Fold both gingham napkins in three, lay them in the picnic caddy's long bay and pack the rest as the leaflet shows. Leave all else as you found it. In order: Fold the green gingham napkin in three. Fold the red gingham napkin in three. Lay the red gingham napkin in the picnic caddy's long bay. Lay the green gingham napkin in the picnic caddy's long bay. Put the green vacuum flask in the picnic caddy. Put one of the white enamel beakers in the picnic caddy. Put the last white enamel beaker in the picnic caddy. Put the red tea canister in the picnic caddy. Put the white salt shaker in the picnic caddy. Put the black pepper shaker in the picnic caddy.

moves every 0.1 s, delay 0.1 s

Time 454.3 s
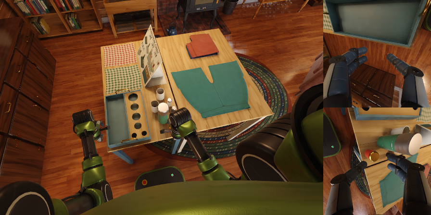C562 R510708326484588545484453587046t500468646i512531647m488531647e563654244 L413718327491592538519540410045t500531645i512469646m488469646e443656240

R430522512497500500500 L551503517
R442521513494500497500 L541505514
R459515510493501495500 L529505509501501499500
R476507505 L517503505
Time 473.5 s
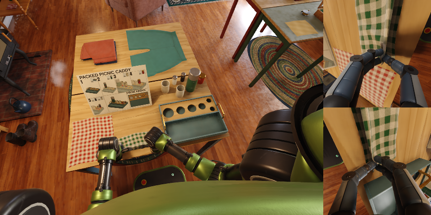C562 R491735314492589545484454587000t500490645i512501647m488501647e560656255 L437735303492589545517545412000t500517643i512505644m488505644e447653211

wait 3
L500500500
R500500500
hold
L500500500
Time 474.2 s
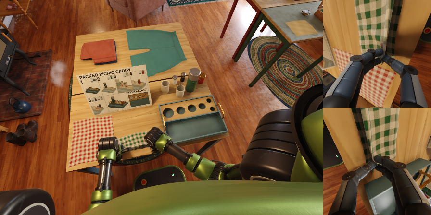C562 R490735313492589545483454587000t500490645i512501647m488501647e560656255 L437735303492589544517545412000t500517643i512505644m488505644e447653211

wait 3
R500499499i500487494 L500499499
R500498499t500511494i500493495m500493495 L500498499t500494498i500500499m500501499
Rt500497498i500508499m500509499 Lt500502501i500485502m500485502
Rt500484500i500521500m500523500 Lt500510502i500471503m500471503
Rt500481501i500525500m500521500 Lt500513502m500475502
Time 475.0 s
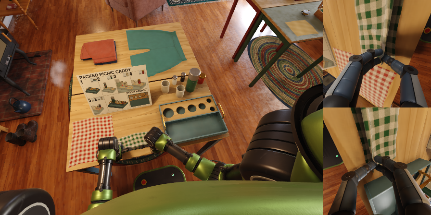C562 R490735313492589545483454587000t500489644i512505646m488505646e560656255 L437735303492589544517545412002t500517643i512498645m488498645e447653211

Ri500520501m500520501 Lt500510502i500479501m500479501
Rm500511500
Rm500506500
hold
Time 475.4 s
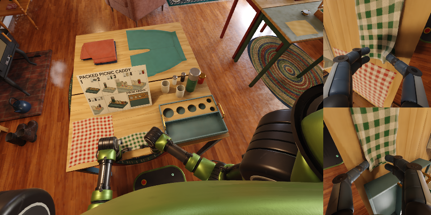C562 R490735313492589545483454587039t500471645i512527647m488527647e560656255 L437734303492589544517545412039t500529646i512473647m488473647e447653211

hold
R501486494 L502487494
R502473491 L504475491
R503463500499500500500 L503464501499500500500
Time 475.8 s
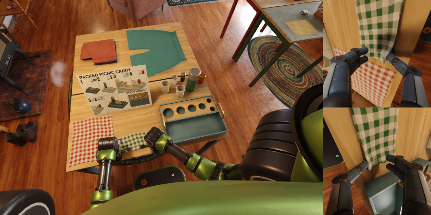C562 R491731312492589545483454587040t500471645i512528647m488528647e561655254 L437731302492589544517545412041t500529646i512472646m488472647e447652209

R503462517497500499500 L502462518498500500500
R501470545495500499500 L499469546497500499500
R499480569494500499500 L497479569496500499500
R498488584493500498500 L495486584495500499500
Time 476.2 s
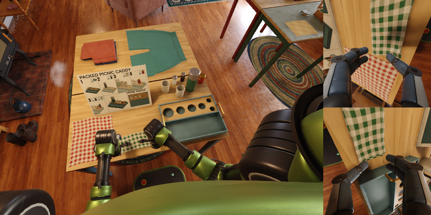C562 R491721323492591541483458589040t500471645i512528647m488528647e555656258 L437721313492590542517543411041t500529646i512472646m488472647e445655220

R499492586493500498500 L494491587495500499500
R499497573494500498500 L495497573495500499500
R500502554 L496503553
R501503531 L498504529
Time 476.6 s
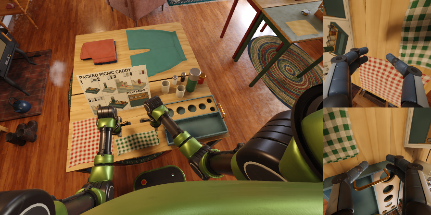C563 R490720346494594534482465592040t500471645i512528647m488528647e542654273 L436720336493593537518538409041t500529646i512472646m488472647e444655245

R501502514 L499502513
R501500504500501500500
hold
hold
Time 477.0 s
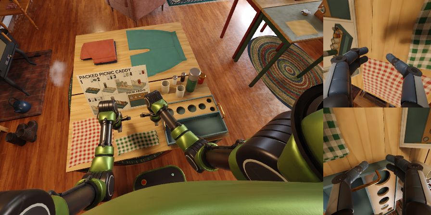C562 R490721351494594534483466592040t500471645i512528647m488528647e540654277 L435721340493593537518537409041t500529646i512472646m488472647e443655250

hold
hold
B500501500
B500506500
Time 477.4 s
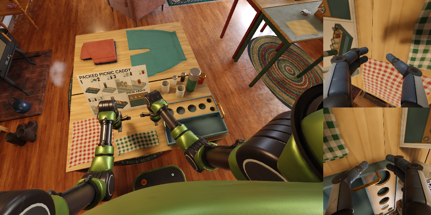C562 R490721350494594534483466592040t500471645i512528647m488528647e540654277 L435721340493593537518537409041t500529646i512472646m488472647e443655250

B501515500
B501526500
B501535500
B500544500
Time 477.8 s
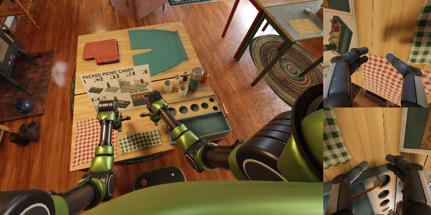C562 R489721350494594534483466592040t500471645i512528647m488528647e538654277 L434721340493593537517537409041t500529646i512472646m488472647e441655249

B501551500
B501557500
B501560500
B501562500
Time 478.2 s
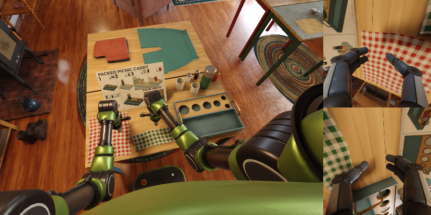C562 R490721351494594534483466592040t500471645i512528647m488528647e540654277 L435721340493593537518537409041t500529646i512472646m488472647e443655250

B501562500
B501561500
B501557500
B501551500
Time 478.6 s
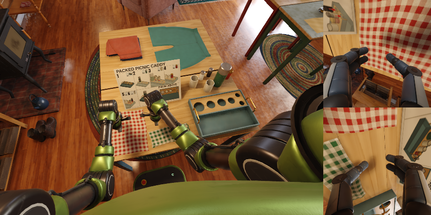C562 R491721351494594534483466592040t500471645i512528647m488528647e541654277 L436721341493593537518537409041t500529646i512472646m488472647e444655250

B501544500
B501536500
B500526500
B500516500
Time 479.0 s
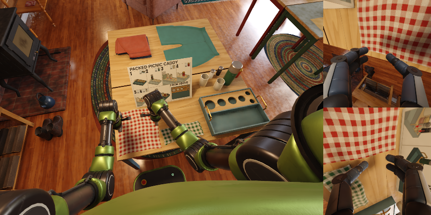C562 R492721351495594534483466592040t500471645i512528647m488528647e542654277 L436721341493593537518537409041t500529646i512472646m488472647e445655250

hold
hold
R502501500499500500500t500499500i500501500m500501500 L502501500499500500500 B500500500
R500509502495500499500t500497500i500503500m500503500 L501509502495500499500t500503500i500497500m500497500
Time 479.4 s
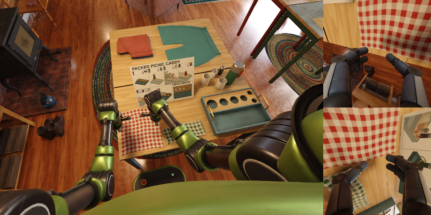C562 R490721351494594534483466592040t500471645i512528647m488528647e539654277 L435721340493593537517537409041t500529646i512472646m488472647e443655250

R496518504491500498500 L499519504489500498500
R495529507485499497500 L500529508483500497500
R495536509481499497500 L502536509478500496500
R498535508482500497500 L503534508479500496500
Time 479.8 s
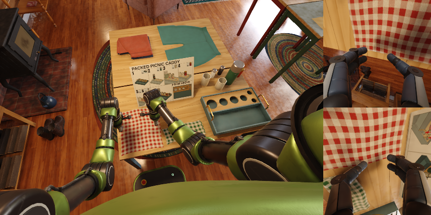C562 R490729353497598520481479596045t500468645i512531647m488531647e534650288 L436730343496598522518522404046t500532646i512469647m488469647e443651264

R500529505484500498500 L502529505483500497500
R501523501488500499500 L501522502487500498500
R501517499491500499500 L501517498491500498500
R501510497
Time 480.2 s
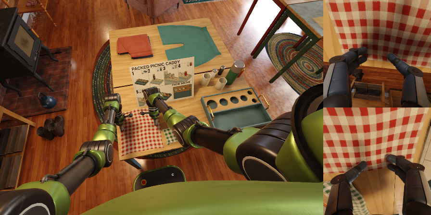C563 R489739353499600505481495598046t500468645i512531647m488531647e527642301 L436739343499600505519505402046t500532646i512469647m488469647e440644279

L500505497497500499500
L500504498
hold
Rt500497501 Lt500503501
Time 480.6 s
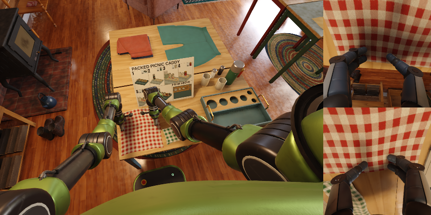C562 R489739353499600502481497598044t500470645i512531647m488531647e525640305 L436739343500600502519502402044t500530645i512469647m488469647e440642284

hold
Rt500502501i500495500m500496500 Lt500498501i500504500m500505500
Rt500504501m500495500 Lt500496501i500505500
Ri500495500m500495500 Li500505500m500505500
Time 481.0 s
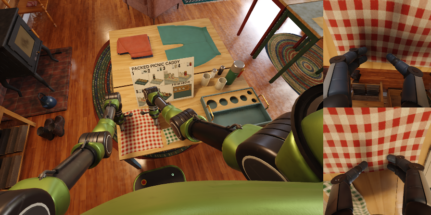C562 R489739353499600502481498598040t500471645i512528647m488528647e525640305 L436739343500600501519501402040t500529645i512472646m488472647e440642284

Rt500504500i500495500m500495500 Lt500495500i500505500m500505500
Rt500505500i500495500m500495500 Lt500495500i500505500m500505500
Ri500495500m500495500 Lt500499500i500505500m500505500
Rt500504500i500495500m500495500 Lt500501500i500505500m500505500
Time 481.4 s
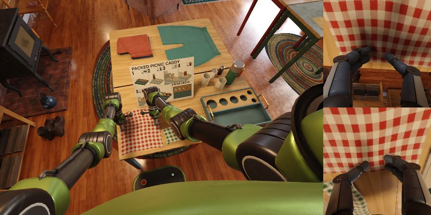C562 R489739353499600502481498598031t500474645i512522647m488523647e525640305 L436739343500600501519501402031t500526645i512478646m488477647e440641285

Rt500504500i500495500m500495500 Li500505500m500505500
Rt500504500i500495500m500495500 Li500505500m500505500
Rt500504500i500495500m500495500 Li500505500m500505500
Rt500504501i500495500m500495500 Lt500501501i500505500m500505500
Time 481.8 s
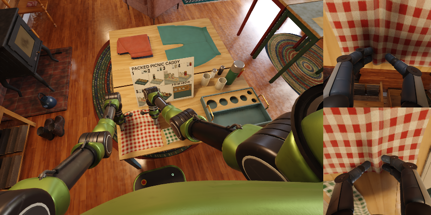C562 R489739353499600502481498598021t500478645i512516647m488517647e525640305 L436739343500600501519501402027t500527645i512483647m488483647e440642284

Rt500504501i500495500m500495500 Li500505500m500505500
Rt500504501i500495500m500495500 Li500505500m500505500
Rt500505500i500494500m500495500 Li500505500m500505500
Rt500505500i500494500m500495500 Li500505500m500505500
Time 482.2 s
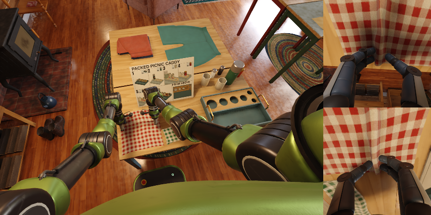C562 R489739353499600502481498598011t500482645i512511647m488511647e525640305 L436739344500600501519501402021t500527645i512489647m488489647e440642285

Rt500505500i500494500m500495500 Li500505500m500505500
Rt500504500i500494500m500495500 Li500505500m500505500
Rt500504500i500495500m500495500 Li500505500m500505500
Rt500504501i500495500m500495500 Li500505500m500505500
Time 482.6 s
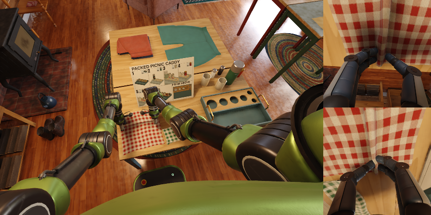C562 R489739354499600503481497598000t500488645i512504647m488506647e525640305 L436739343500600501519501402016t500527645i512495647m488495647e440641284

Rm500495500 Lt500501500i500505500m500505500
Rt500503499i500496499m500497499 Lt500495499i500503498m500503498
R501502499t500512494i500488494m500490495 L500502498t500486496i500509495m500509495
Rt500519490i500482491m500485492 L500501499t500479493i500513493m500513493
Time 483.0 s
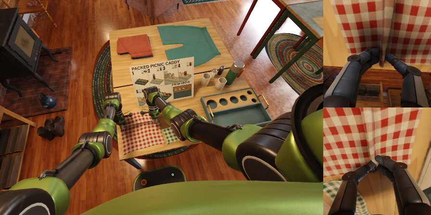C562 R489739354499600503481497598000t500490645i512502647m488502647e525640305 L436739343500600501519501402005t500522644i512501645m488501645e440642284

R501501499i500484492 L500499499502500501500t500485495i500510495m500510495
R501497496502500500500t500517492i500485493m500487493 L500494498503500501500m500507497
R502492494505500501500t500516492i500486493 L501489495505500501500t500491497i500507497
R502487492506500501500t500515493m500488494 L502485493506500501500m500506498
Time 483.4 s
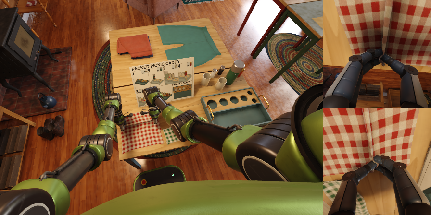C563 R489738352499600504481496598000t500491645i512501647m488502646e527642301 L436738342499600504519504402000t500516642i512505643m488505643e441644279

R502484492507500501500i500487493 L502484492507500501500t500492498
R502487493 L501487493i500506497
L501493496t500491497m500506497
Li500507497
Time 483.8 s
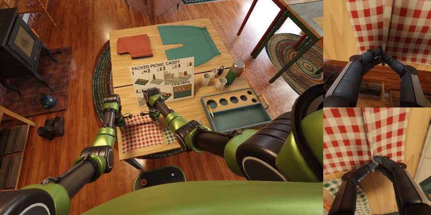C562 R489734351498599510481490598000t500491645i512501647m488502646e530647294 L436734341498599510519510402000t500516643i512505644m488505644e441648272

Ri500487494 Lm500507497
hold
hold
hold
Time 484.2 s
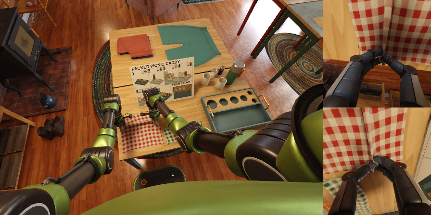C562 R490734351498599510481490598000t500491645i512501647m488502646e531647293 L436734341498599510519510402000t500517643i512505644m488505644e442648271

hold
R501499499
L500499499
hold
